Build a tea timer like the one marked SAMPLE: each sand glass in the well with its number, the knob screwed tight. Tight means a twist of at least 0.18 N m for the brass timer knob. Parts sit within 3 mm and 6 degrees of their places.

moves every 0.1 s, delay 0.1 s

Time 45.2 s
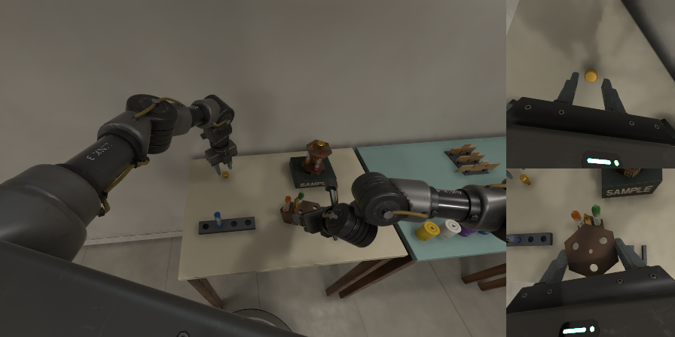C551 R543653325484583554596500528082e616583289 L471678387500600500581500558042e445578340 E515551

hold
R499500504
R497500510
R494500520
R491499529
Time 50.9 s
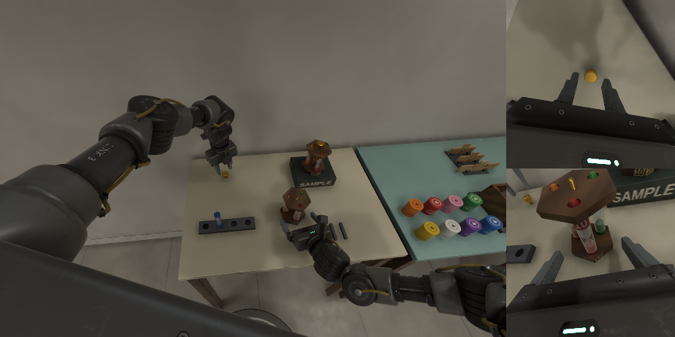C551 R539681336476550583596500527105e612618265 L471679387500600500581500558042e446579340 E515551

R495511520 L501518499
R496508514500499500471 L502512500500500500479
R498505508 L500507500
L500503500
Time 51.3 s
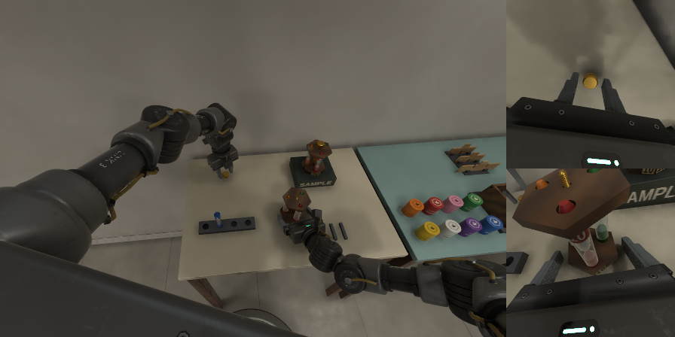C551 R537685343475550583596500528105e608618267 L472685386500600500581500558041e451584337 E515551

L500501500
hold
hold
hold
R500500500500500500504
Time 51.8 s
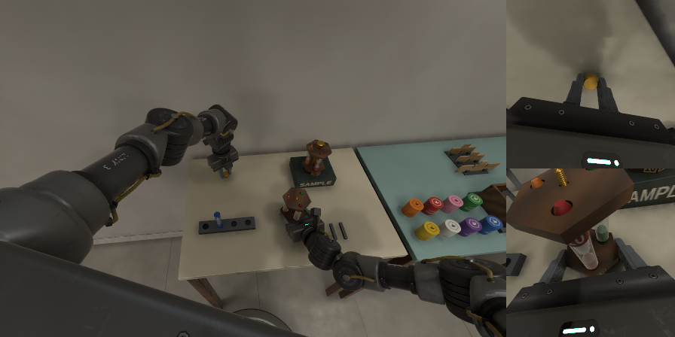C551 R537686344475550583596500528083e607619268 L472685387500600500581500558025e452584337 E515551

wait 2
L499496500
L500490499500499500500
L503480498500497500500
L508473495500493500500
L515474490500488500500
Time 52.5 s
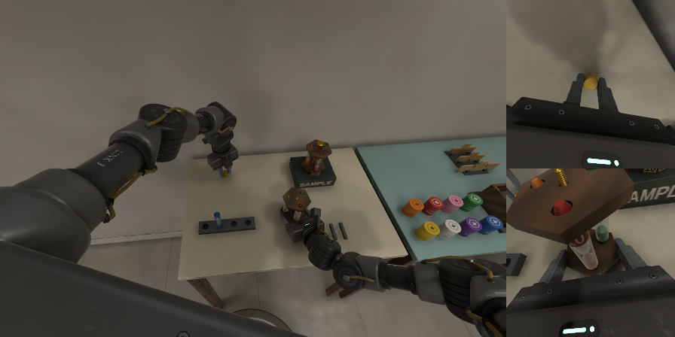C551 R537686344475550583596500528083e607619268 L472682386500600500581500559025e449582338 E515551

L521479486500483500500
L525486483499481500500e498491501
L526487484500480500500
L526488483500479500500
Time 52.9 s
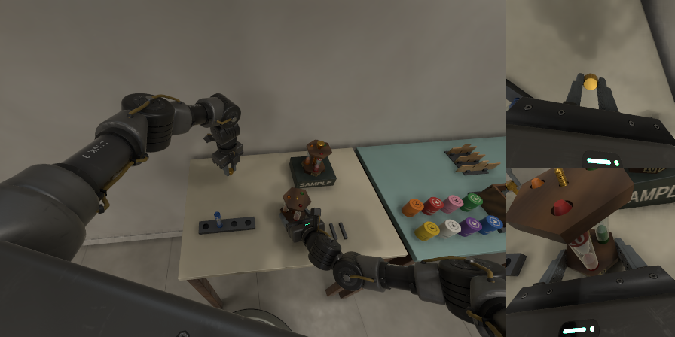C551 R537686344475550583596500528083e607619268 L479674382500600500568500574025e444577340 E515551

L526489482500479499500
L526489482499479499500
L526489483499479500500
L527489483500479500500
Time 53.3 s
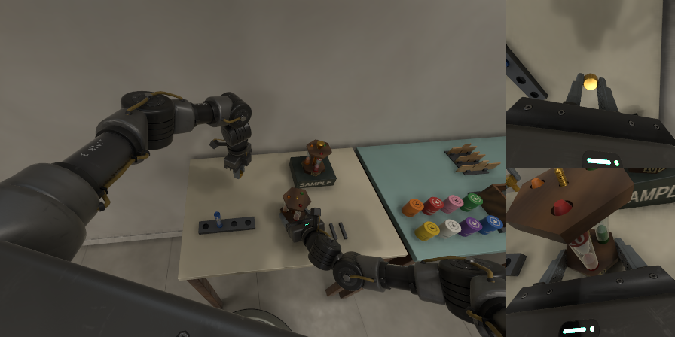C551 R537686344475550583596500528083e607619268 L489670375500600500545500589025e445576340 E515551

L527489483500479500500e512497499
L527489483500479500500e515491500
L527488483500479500500e518487501
L527489482499479500500e518488500
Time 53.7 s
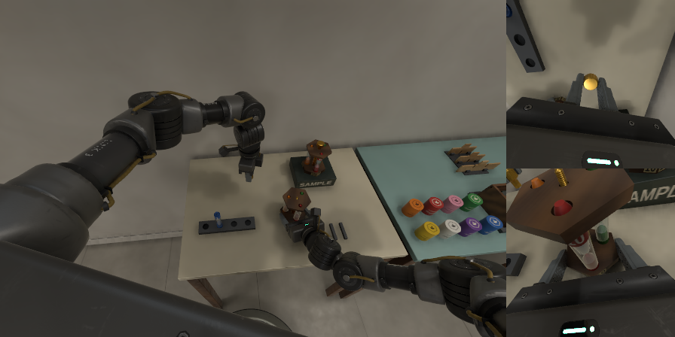C551 R537686344475550583596500528083e607619268 L499665369500600500519500598025e450575340 E515551

L527488483499479500500e518488499
L526488483499479500500e519486499
L526488482500479500500e520487499
L526489483500479500500e521486498
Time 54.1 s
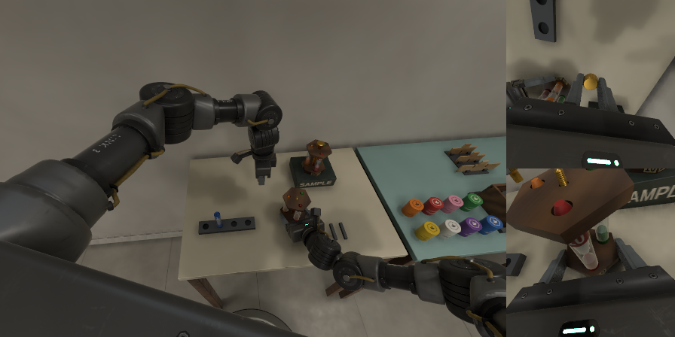C551 R537686344475550583596500528083e607619268 L509661362500600500491500600025e458570340 E515551

L526489483500479500500e522488497
L526489483500479500500e523488496
L526489482500479500500e522487495
L526488483500479500500e523484494
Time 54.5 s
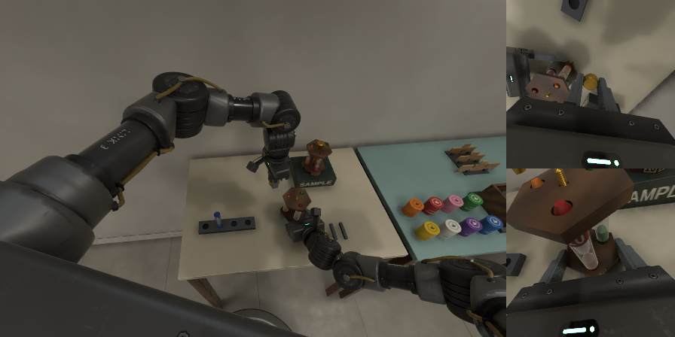C551 R537686344475550583596500528083e607618268 L519657356500600500464500593025e465565339 E515551

L526489483500479500500e524484493
L526488483500479500500e522488492
L526489483500480500500e522490491
L523490485500482500500e519491491
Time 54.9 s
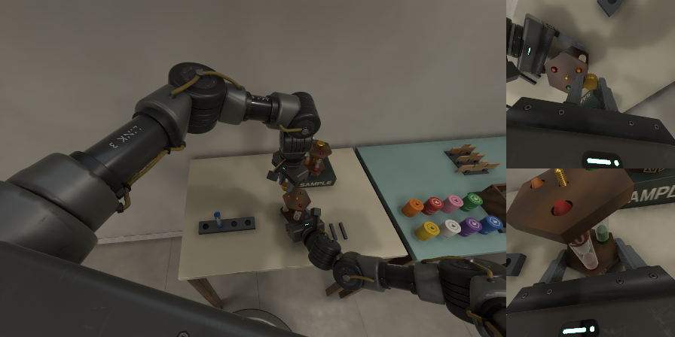C551 R537686344475550583596500528083e607619268 L529653349500600500440500580025e475560337 E515551

L519492488500485500500e516493492
L513494491500489500500e512498495
L509496495500493500500e508499496
L504498497
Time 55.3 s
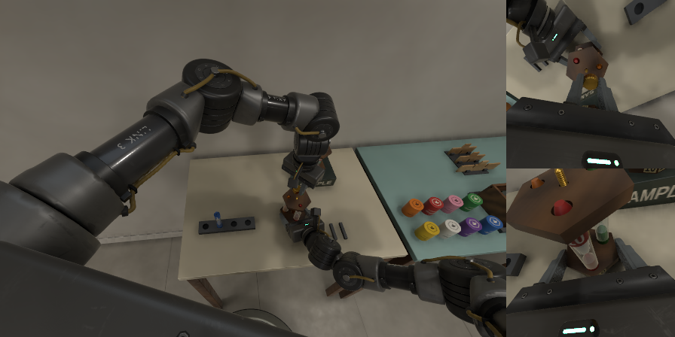C551 R537686344475550583596500528083e607618268 L536650345500600500425500566025e481557334 E515551

L501499499500498499500
hold
hold
hold
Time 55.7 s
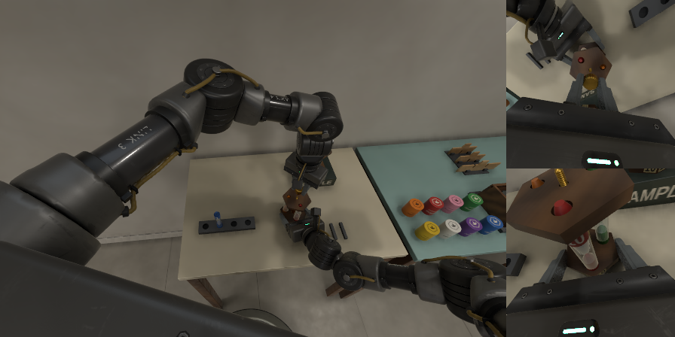C551 R537685344475550583596500528083e607618268 L537649344501600500422500563025e481557334 E515551

L501504499500501501500
L501508499
L501512499
L500512500
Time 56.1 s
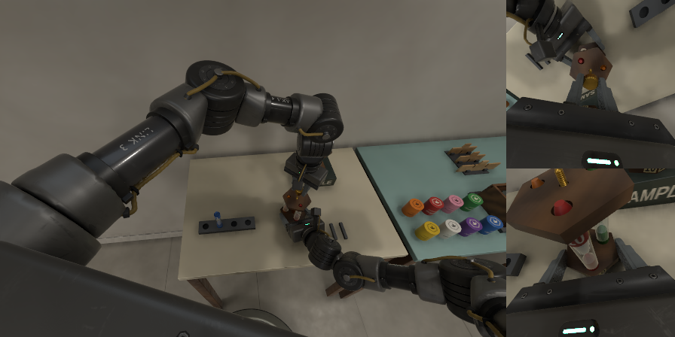C551 R537685344475550583596500528083e607618268 L537651344500600500423500564025e483559333 E515551

L499511499
L500508499
L500506500
L500505500
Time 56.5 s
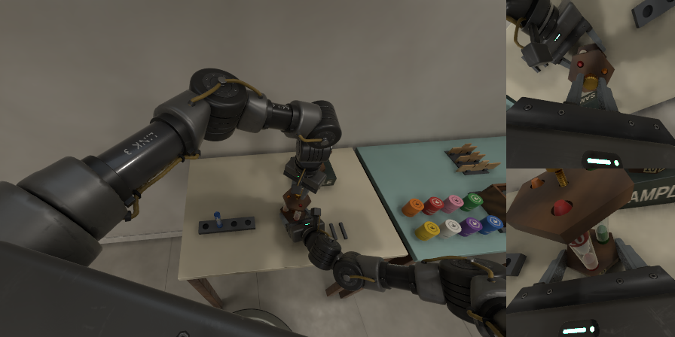C551 R537685344475550583596500528083e607618268 L537655343500600500423500564025e483561332 E515551

hold
hold
L500501500500524500500
L500501500500547500500e505486499
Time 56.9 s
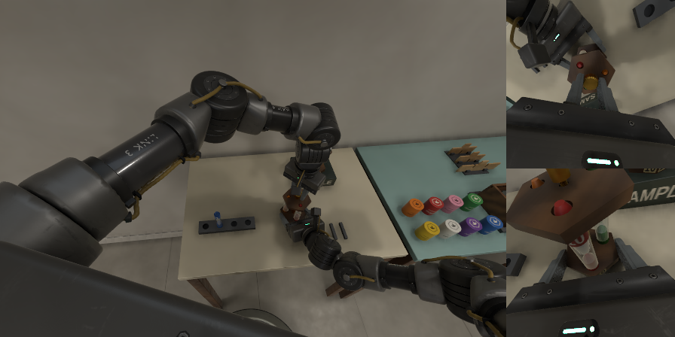C551 R537686344475550583596500528083e607618268 L537656344500600500423500564025e483562332 E515551

L500501500500562500500
L500501500500564500500
L500501500500564500500
L500501500500564500500e505492499
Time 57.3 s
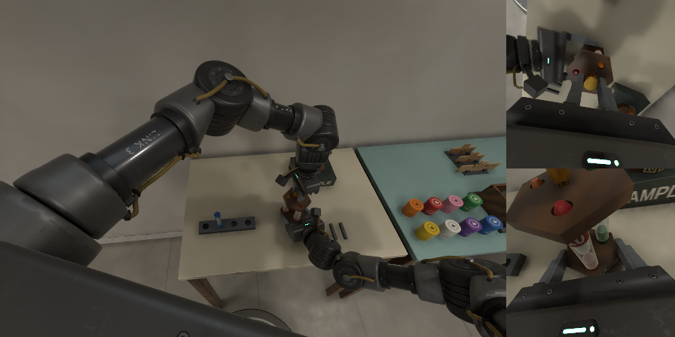C551 R537686344476550583596500528083e607619268 L537656344500600500480500598025e485557332 E515551

L500501500500564500500e504497500
L500501500500564500500e501500500
L500501500500564500500e500502500
L500501500500564500500e501500500
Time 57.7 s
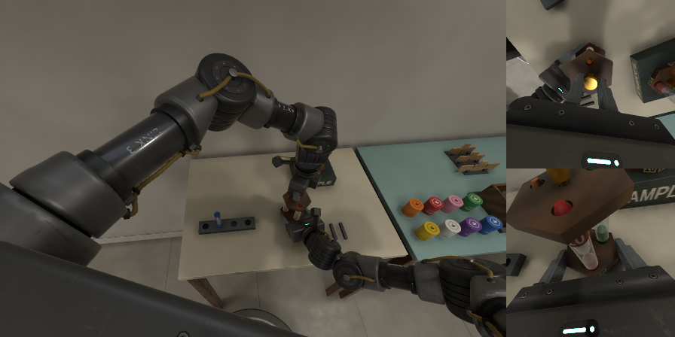C551 R537686344476550583596500528083e607618268 L537656343500600500560500580025e486554331 E515551

L500501500500563500500e501500500
L500501500500564500500e501501500
L500501500500564500500e499502500
L500501500500564500500e499502500
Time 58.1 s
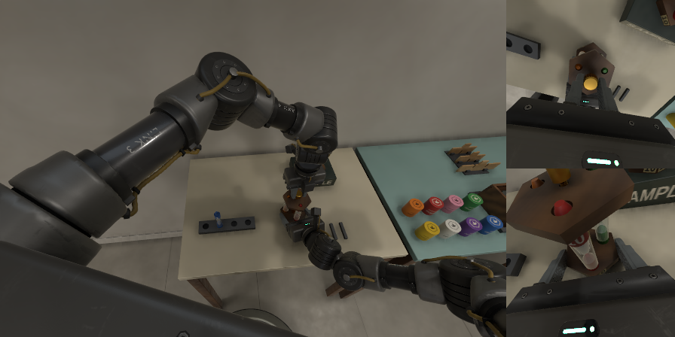C551 R537686344475550583596500528083e607618268 L537656343500600500600500510025e486554331 E515551

L500501500500564500500e500502500
L500501500500564500500e501500500
L500501500500564500500e501500500
L500501500500563500500e500502500
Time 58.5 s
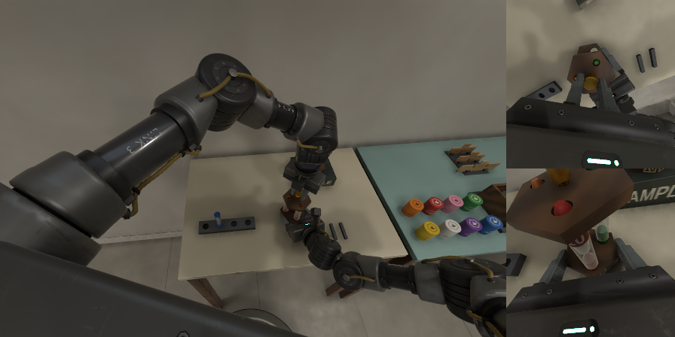C551 R537686344475550583596500528083e607619268 L537656343500600500574500432025e486554331 E515551

L500501500500564500500e501500500
L500501500500564500500e500501500
L500501500500564500500e499502500
L500501500500563500500e501502501
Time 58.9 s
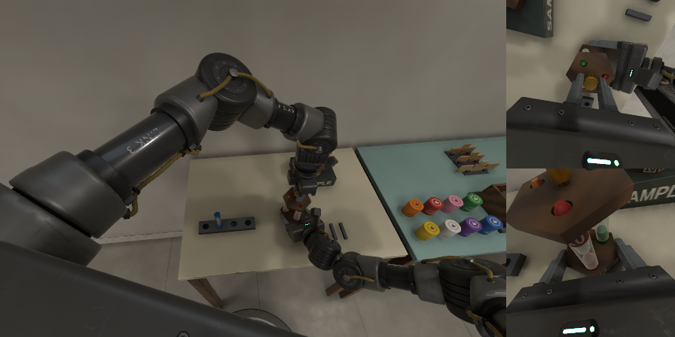C551 R537686344476550583596500528083e607619268 L537656343500600500500500400025e486554331 E515551

L500501501499564500500e500501499
L500501500500560500500
L500501500500541500500e501498499
hold
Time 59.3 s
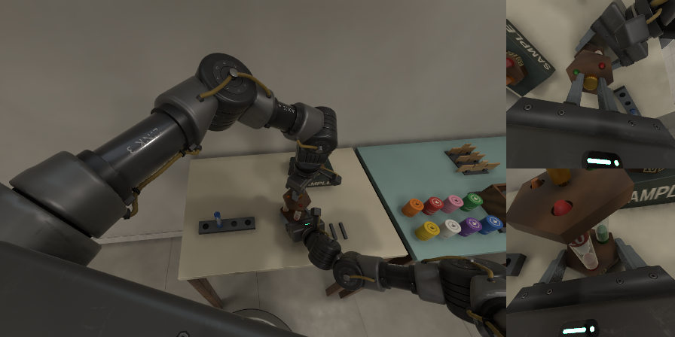C551 R537686344475550583596500528083e607618268 L537656344500600500427500432025e486554331 E515551

hold
hold
L500500500500500500500
hold
hold
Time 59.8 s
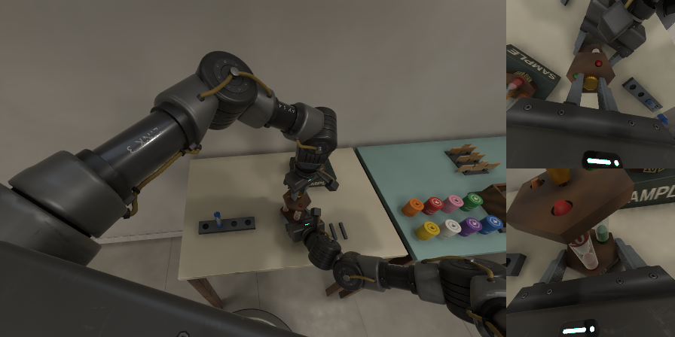C551 R537686344476550583596500528083e607618268 L537656343500600500416500446025e486554331 E515551

hold
L500500500500500500500
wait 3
L500500500500499500514
L500500500500497500509
L500501500500491500500
L500501501500472500500
L500501501500453500500
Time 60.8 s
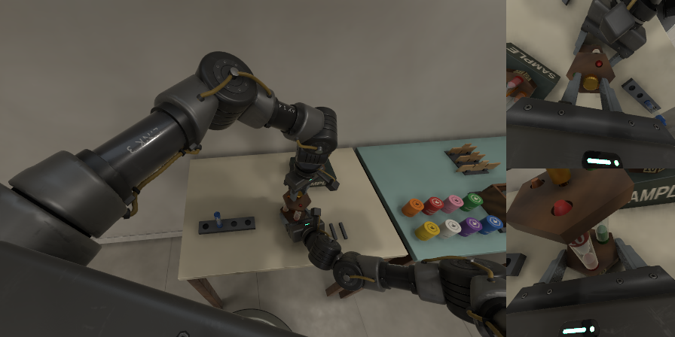C551 R537686344475550583596500528083e607618268 L537656343500600500419500442034e486554331 E515551

L500500500500442500500
L500500499500439500500
L499500499500438500500
L499500500500438500500
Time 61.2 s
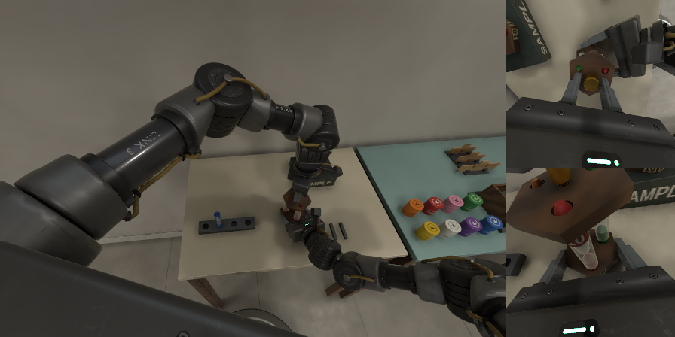C551 R537686344475550583596500528083e607618268 L538656344500600500473500404034e484559332 E515551

L499500500500438500500e497509501
L500500500500438501500
L500500500500439501500e502501499
L501500499500439500500e502498500
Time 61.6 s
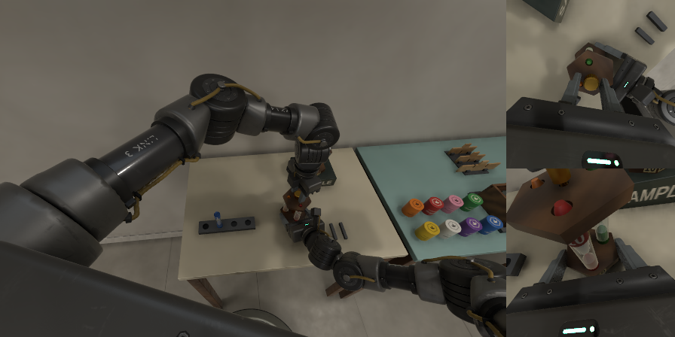C551 R537686344475550583596500528083e607618268 L537656344500600500551500414034e483564332 E515551

L500500500501439500500e500496500
L500499500500438500500e499500500
L499500500500438500500e499500500
L500500500500438500500e500499500
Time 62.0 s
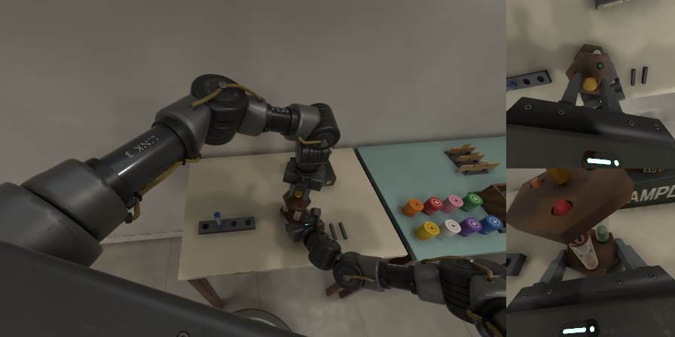C551 R537686344475550583596500528083e607619268 L537657344500600500599500487034e483564332 E515551

L500500500500438501500
L500500499500438501500e501501499
L500500499500438500500e502499501
L500500500500438500500e499497500
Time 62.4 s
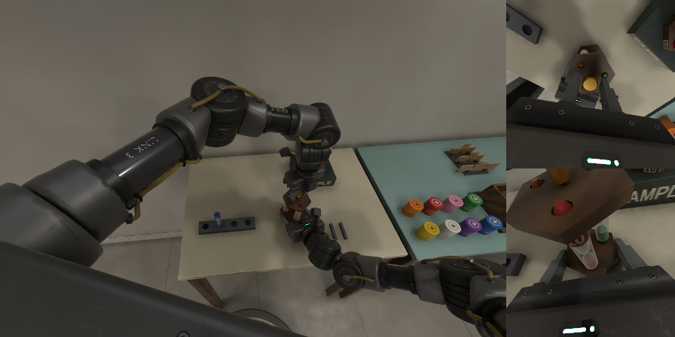C551 R537686344475550583596500528083e607619268 L537657344500600500584501555034e483564332 E515551

L500499500500438500500e500499500
L499500500500438500500e499500500
L500500499500438500500e501500501
L500500500500438500500e499500500
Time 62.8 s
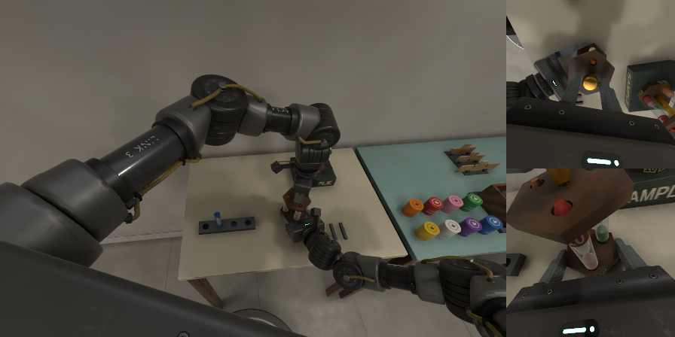C551 R537686344475550583596500528083e607619268 L537657343500600500518500598034e483563332 E515551

L500500500500438500500e500500500
L500499500500441500487
L499500500500457500500e501503501
L500500500500480500500
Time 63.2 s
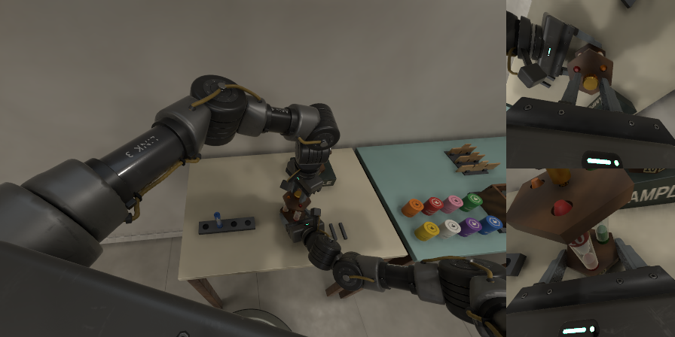C551 R537686344475550583596500528083e607619268 L537657344500600500442500581034e483564332 E515551

L500500500500515500500
L500500500500543500500
L500500500500559500500
L500500500500563500500
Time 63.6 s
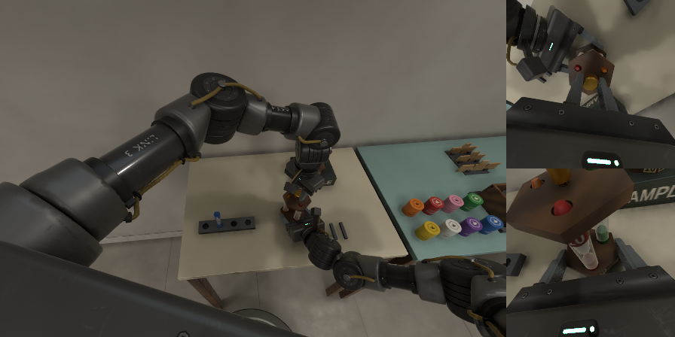C551 R537685344476550583596500528083e607618268 L537656343500600500446500584025e483562332 E515551

L500500500500564500500e507482498
L500500500500564500500
L500500500500564500500e506487498
L500500500500564500500e503495499
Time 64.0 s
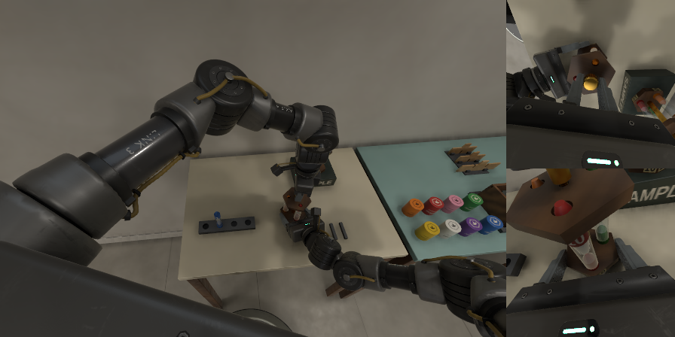C551 R537686344476550583596500528083e607618268 L537656343500600500526500597025e485556332 E515551

L500500500500563500500e501497499
L500500500500564500500e502499500
L500500500500564500500e500499499
L500500500500564500500e499501500
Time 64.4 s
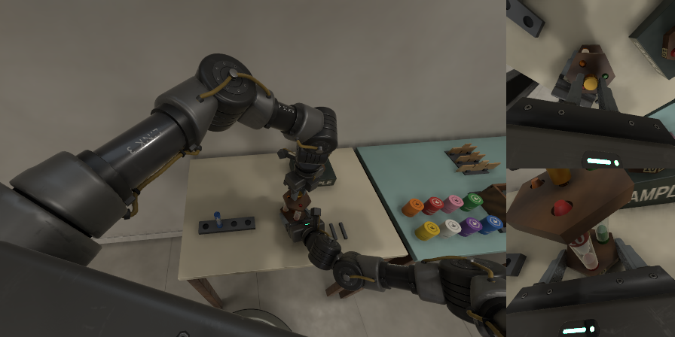C551 R537685344476550583596500528083e607618268 L537656343500600500589500546025e486554331 E515551

L500500500500564500500e499501500
L500500500500564500500e499501500
L500500500500564500500e501499500
L500500500500564500500e500501500
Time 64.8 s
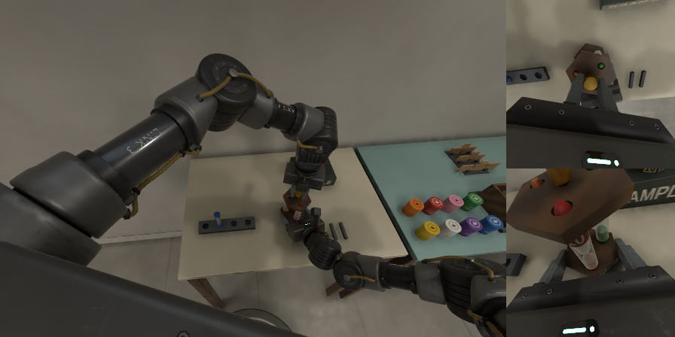C551 R537685344475550583596500528083e607618268 L537656343500600500594500465025e486555331 E515551

L500500500500564500500e499501500
L500500500499564500500e502500500
L500500500499565500500e502500500
L500500500500564500500e501499500
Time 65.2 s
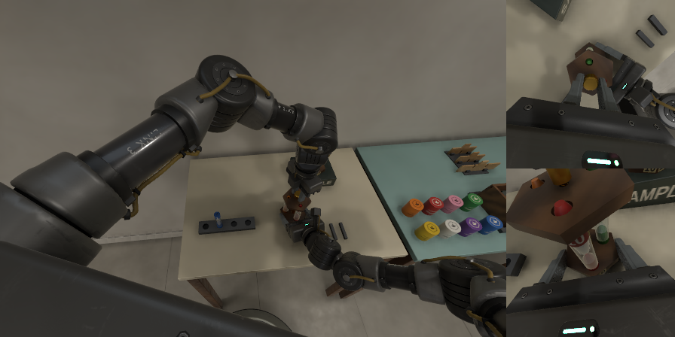C551 R537686344476550583596500528083e607618268 L537656343500600500537500407025e486555331 E515551

L500500500500564500500e499501500
L500500500500564500500e499501500
L500500500499564500500e501501500
L500500500499564500500e501499499
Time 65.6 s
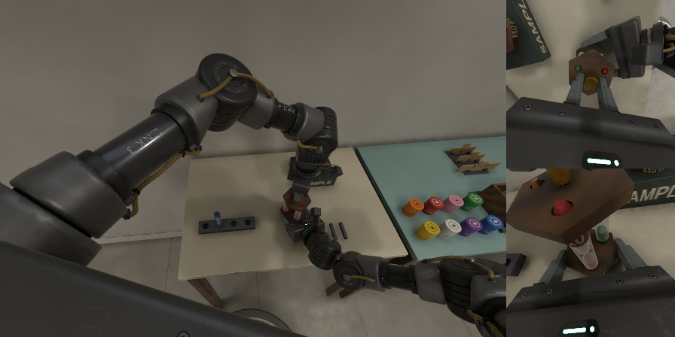C551 R537685344476550583596500528083e607618268 L537656343500600500456500410025e486555331 E515551

L500500500500564500500
L500500500500559500500
L500500500500541500500
hold
